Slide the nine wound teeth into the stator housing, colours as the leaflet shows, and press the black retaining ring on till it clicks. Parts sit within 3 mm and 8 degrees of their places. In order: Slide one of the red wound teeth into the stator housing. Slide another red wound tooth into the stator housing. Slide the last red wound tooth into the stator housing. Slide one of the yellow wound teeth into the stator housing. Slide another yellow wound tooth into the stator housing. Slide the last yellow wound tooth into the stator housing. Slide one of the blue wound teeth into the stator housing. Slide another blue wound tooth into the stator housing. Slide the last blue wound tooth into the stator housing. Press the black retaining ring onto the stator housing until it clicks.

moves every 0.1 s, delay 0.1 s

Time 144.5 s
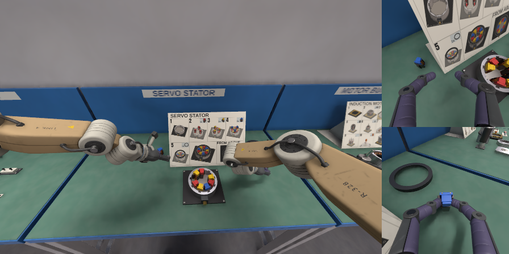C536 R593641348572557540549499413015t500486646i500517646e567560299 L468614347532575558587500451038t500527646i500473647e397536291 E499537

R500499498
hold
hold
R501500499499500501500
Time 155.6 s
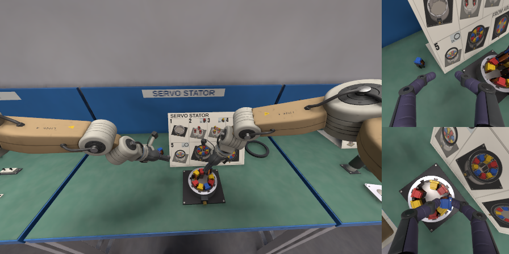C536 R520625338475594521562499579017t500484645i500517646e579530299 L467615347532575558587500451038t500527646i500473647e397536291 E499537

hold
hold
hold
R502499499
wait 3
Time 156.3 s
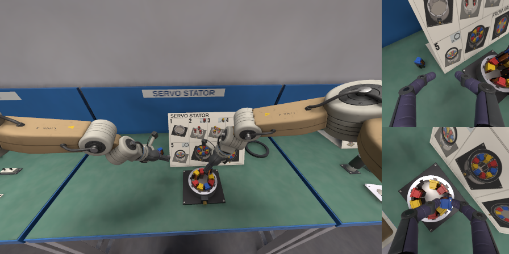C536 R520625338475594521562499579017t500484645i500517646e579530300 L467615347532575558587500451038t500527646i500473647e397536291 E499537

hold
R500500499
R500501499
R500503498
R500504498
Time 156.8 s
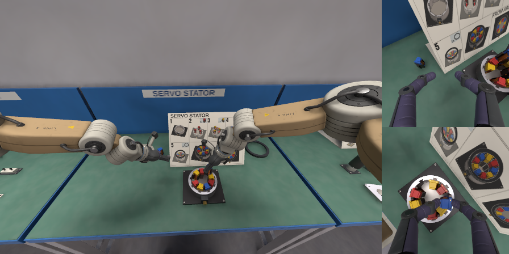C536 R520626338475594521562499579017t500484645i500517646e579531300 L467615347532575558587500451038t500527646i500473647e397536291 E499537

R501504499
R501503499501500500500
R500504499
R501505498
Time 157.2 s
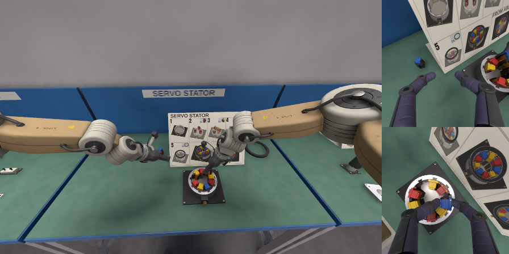C536 R520628338475594522562498579017t500484645i500517646e579532300 L468615347532575558587500451038t500527646i500473647e397537291 E499537

R502507499
R501504499
R501504499
R501504498
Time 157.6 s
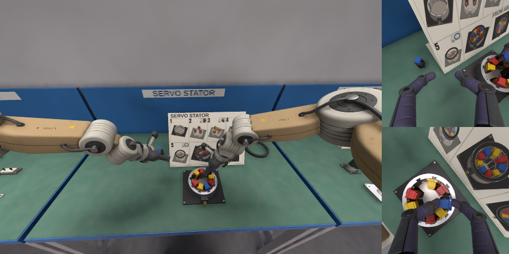C536 R520630338475594522562498579017t500484645i500517646e579534300 L468615347532575558587500451038t500527646i500473647e397537291 E499537

R501504499
R501504499
R501504499
R501504499
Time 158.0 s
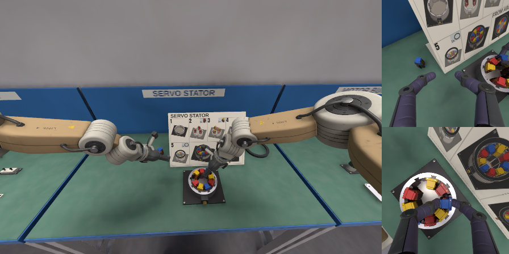C536 R520633338475594522562498579017t500484645i500517646e578536300 L468615347532575558587500451038t500527646i500473647e397536291 E499537

R501504499
R501504499
R501504499
R501503499
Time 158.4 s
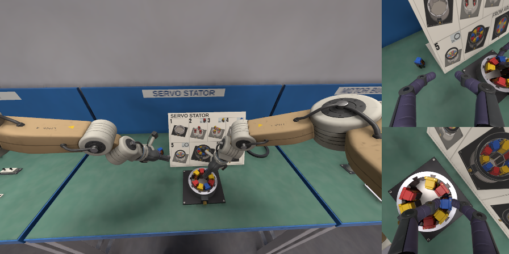C536 R520635338475594522562498579017t500484645i500517646e578537301 L468615347532575558587500451038t500527646i500473647e397537291 E499537

hold
hold
R501498499
hold
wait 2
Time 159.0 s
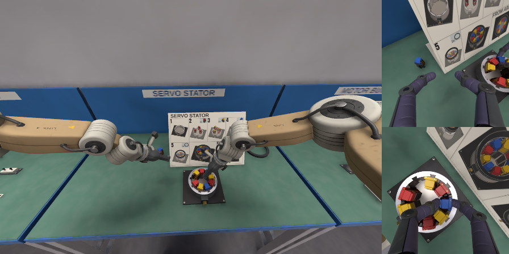C536 R520636338475594522562498579017t500484645i500517646e578538301 L468615347532575558587500451038t500527646i500473647e397537291 E499537

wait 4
Rt500522489i500466481
Rt500507498i500489497
Rt500499500i500501500
Rt500497500i500503500
Rt500495500i500505500
Rt500491500i500509500
R500499498i500507500
Rt500496500i500504500
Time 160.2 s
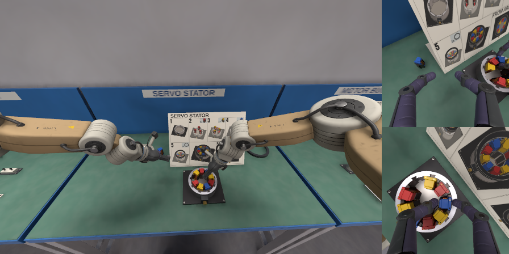C536 R520636338475594522562498579027t500478645i500521647e578538301 L467615347532575558587500451038t500527646i500473647e397537291 E499537

hold
hold
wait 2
R501490499 L489501499498494501500t500499500i500501500
R503481499 L477504500494487503500
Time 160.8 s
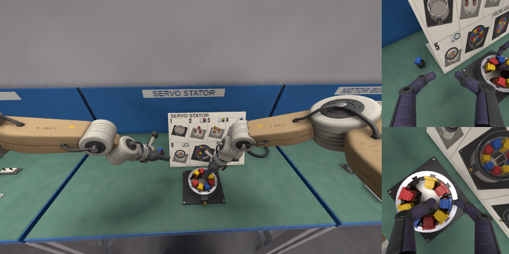C536 R520636338475594522562498579038t500472646i500527647e578538301 L467615347531575558588500452038t500527646i500473647e397536291 E499537

R512476502500503501500 L470505500491479504500
R526478505501508502500 L470504500488474504500i500501500
R544483508504518504500 L470504501487471503500
R557487511506526506500 L470505501486470502500
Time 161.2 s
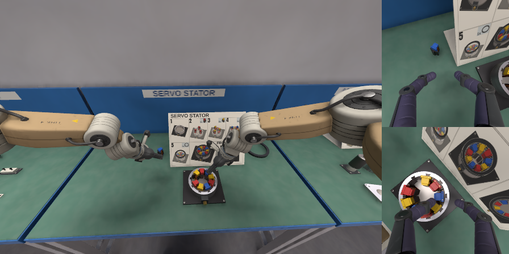C536 R527627340475594525567498574038t500472646i500527647e584532299 L455617348511584553598499480036t500526646i500474647e400535292 E499537

R563491512507531507500 L469505501486470501500
R564493513508532506500 L469506501486470500500
R561496512509532504500 L469506501486471498500
R561496513509532503500 L468505501487471496500
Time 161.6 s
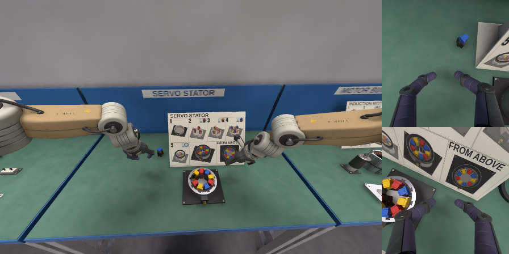C536 R549624345480589542590500543038t500472646i500527647e604533292 L442620349494592538599499517036t500526646i500474647e405534294 E499537

R562496513510532502500e522505486 L466505501487471495500
R559496513510530501500e515504489 L467506500488472494500e511502504
R552496511508524500500e513506490 L467506500491476494500
R539496508504514499500e512510491 L470504501494483496500
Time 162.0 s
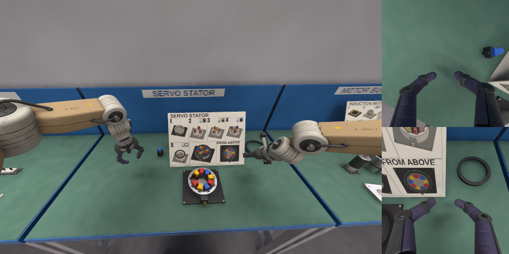C536 R575623351500581558600501499038t500472646i500527647e615534285 L429623349490598516583500556036t500526646i500474647e408536296 E499537

R522496504502506499500 L480502500497490498500
R508498501501502499500 L492500499499496499500
L499499498
hold
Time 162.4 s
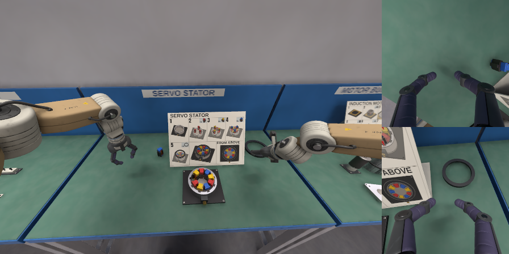C536 R587622354508579561599500486038t500472646i500527647e619537281 L421625349492599509573500569036t500526646i500474647e408537296 E499537

hold
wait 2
R498498499
hold
hold
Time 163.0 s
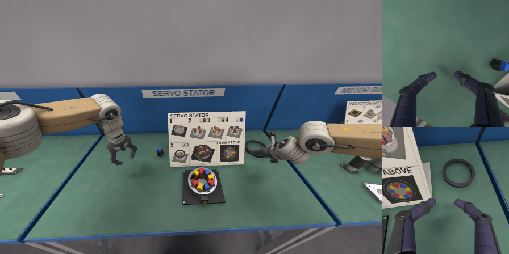C536 R586622354508579561599500486038t500472646i500527647e619537282 L421625349492599509573500569036t500526646i500474647e408537296 E499537

hold
B502499500
B508494501
B516488501
R501500501 B524483502
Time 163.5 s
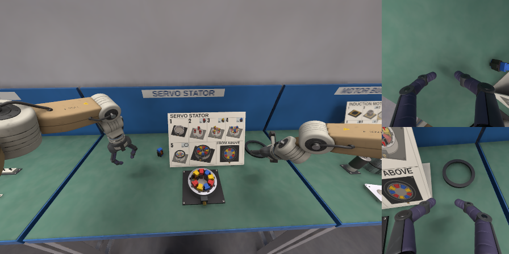C536 R586621354509579561599500486038t500472646i500527647e619537283 L421625350492599509573500569036t500526646i500474647e409537297 E499537

B531478502
B536475503
B539473503
B538473503
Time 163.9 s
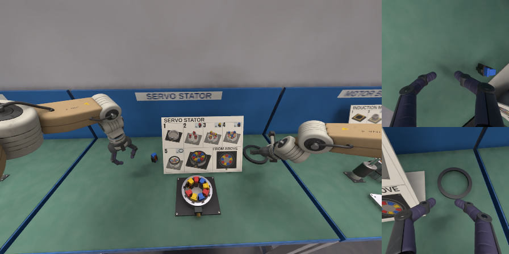C536 R586622354508579561599500486038t500472646i500527647e618537282 L421625350492599509573500569036t500526646i500474647e409537296 E499537

B536474502
B531478502
B524484502
B515489501
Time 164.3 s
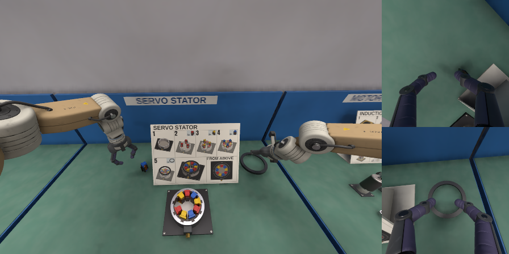C537 R586622353508579561599500486038t500472646i500527647e618537281 L421625349492599509573500569036t500526646i500474647e408537295 E499537

hold
hold
hold
hold
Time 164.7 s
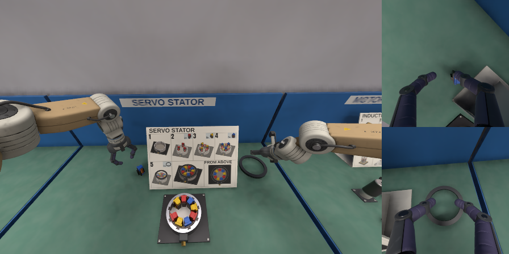C537 R586622353508579561599500486038t500472646i500527647e618536281 L421624349492599509573500569036t500526646i500474647e407537295 E499537

hold
hold
hold
hold
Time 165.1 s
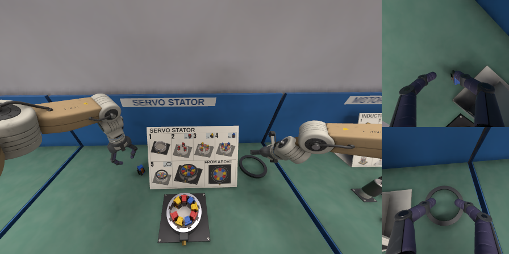C537 R586622354508579561599500486038t500472646i500527647e618537282 L421625349492599509573500569036t500526646i500474647e408537295 E499537

E500503
E501521
E503550
E504577
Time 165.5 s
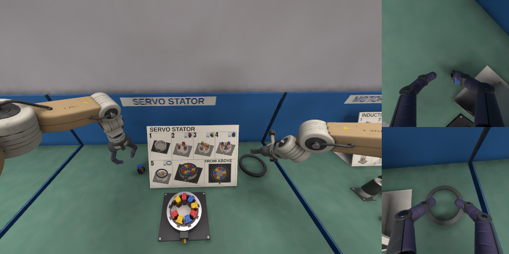C537 R586621354508579561599500486038t500472646i500527647e619536282 L421624350492599509573500569036t500526646i500474647e408537296 E499538

E505586
E504572
hold
hold
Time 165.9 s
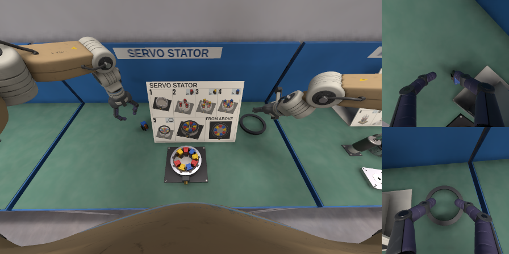C555 R589614356510579561599500484038t500472646i500527647e620529283 L424617355492599509574500567036t500526646i500474647e410530302 E500556

hold
hold
hold
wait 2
L509501494
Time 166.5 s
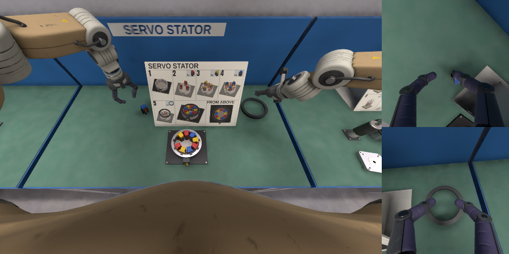C560 R589613357510579561599500484038t500472646i500527647e620528284 L424616357492599509575500567036t500526646i500474647e410528303 E500560

L518504491
L525507492
L527508496
L524508498
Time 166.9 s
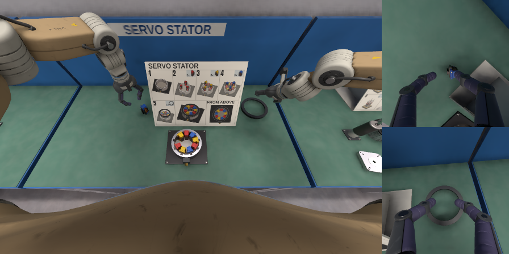C560 R590613357510579561599500484038t500472646i500527647e620528284 L431618355492599509575500567036t500526646i500474647e412529304 E500560

L518506499
L508502499
L502500499
hold
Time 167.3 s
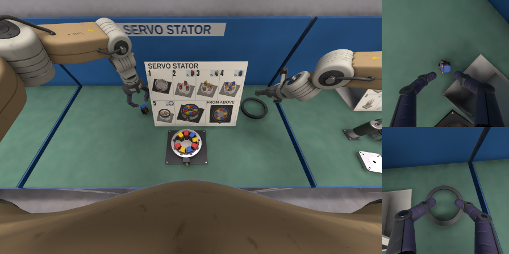C560 R589613357510579561599500484038t500472646i500527647e620528284 L438621355492599509575500567036t500526646i500474647e418532305 E500560

L499499498
L499501498
L499510499
L499519500
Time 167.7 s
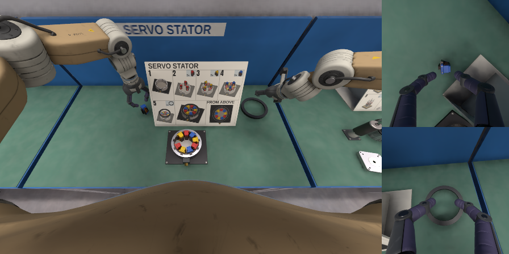C560 R589613357510579561599500484038t500472646i500527647e620528284 L438622355492599509575500567036t500526646i500474647e419532305 E500560

L498520500
L499516499
L498507498
L499502498
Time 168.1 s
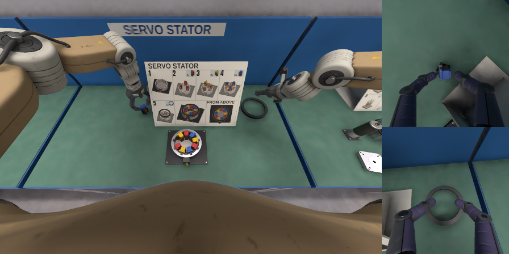C560 R589613357510579561599500484038t500472646i500527647e620528284 L438629356492599509575500567036t500526646i500474647e421537305 E500560

hold
hold
Lt500494500i500507500
Lt500495500i500504500
Lt500491497i500514495
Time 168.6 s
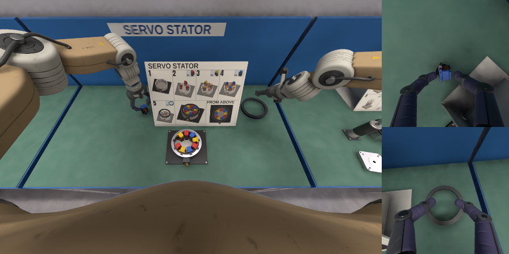C560 R589613357510579561599500484038t500472646i500527647e620528284 L438630356492599509575500567030t500523646i500477647e421538305 E500560

Lt500496500i500505500
Lt500497501i500500501
Lt500491497i500514495
Lt500479490i500532483
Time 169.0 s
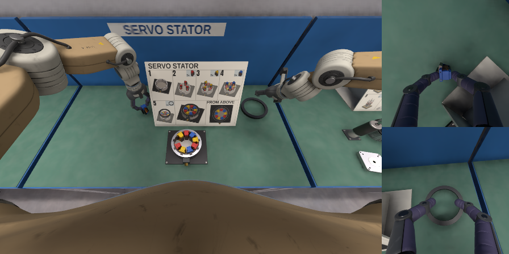C560 R589613357510579561599500484038t500472646i500527647e620528284 L438630356492599509575500567022t500519646i500481647e421538306 E500560

Lt500470483i500544471
Li500542472
Lt500470483i500543472
hold
hold
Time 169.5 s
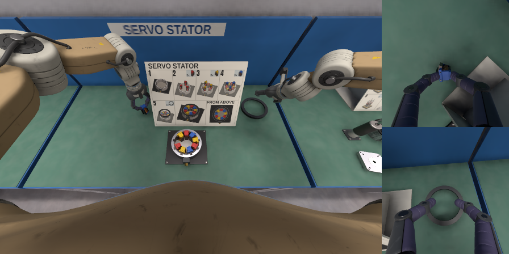C560 R589613357510579561599500484038t500472646i500527647e620528284 L438630356492599509575500567017t500517645i500483645e421538305 E500560

hold
hold
hold
L499497497
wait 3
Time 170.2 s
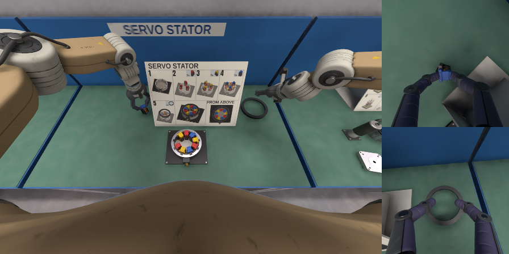C560 R589613357510579561599500484038t500472646i500527647e620528284 L438630356492599509575500567017t500517645i500483645e421538305 E500560

L496488498
L493476497500501500500
L491460491500507500500
L493452481500513500500e474462493
L504458465499518500500e474461490
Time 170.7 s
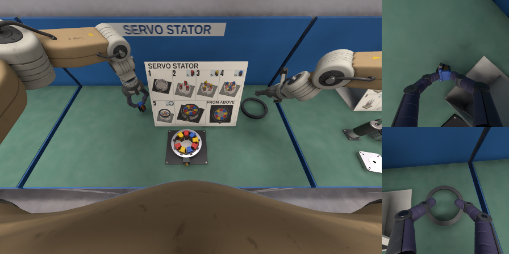C560 R589613357510579561599500484038t500472646i500527647e620528284 L436621355492599510577500564017t500517645i500483645e416532305 E500560

L517472450499521500500e480466489
L531488444498523501500e494480494
L540493445498524501500
L549497450498524501500
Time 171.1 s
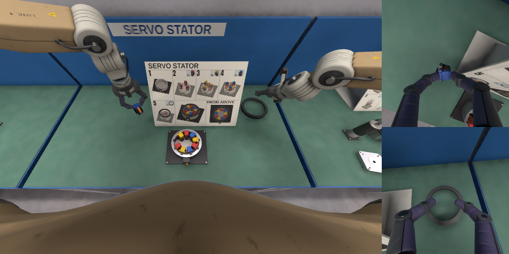C560 R590613357510579561599500484038t500472646i500527647e620528284 L440610341494599512590500544017t500517645i500483645e406518301 E500560

L553498455499524500500
L555498459499523500500
L556498461499523500500
L554498464499521501500
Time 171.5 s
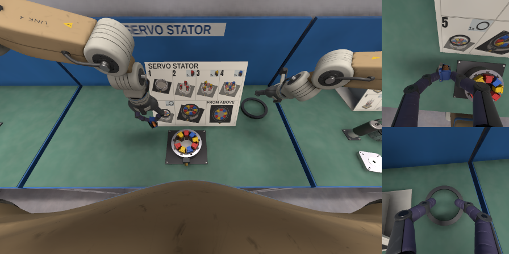C560 R589613357510579561599500484038t500472646i500527647e620528284 L460609321497599513599501511017t500517645i500483645e417516303 E500560

L549499468499518500500e548494499
L536502476499511500500e539492496
L520505485e524497497
L509504493e511501499
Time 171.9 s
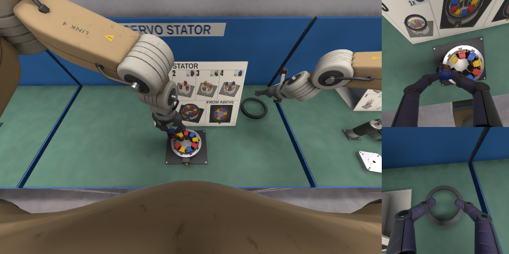C560 R589613357510579561599500484038t500472646i500527647e619528284 L482609307499599512598503482017t500517645i500483645e436514303 E500560

L501501498500500499500
hold
L499498499
hold
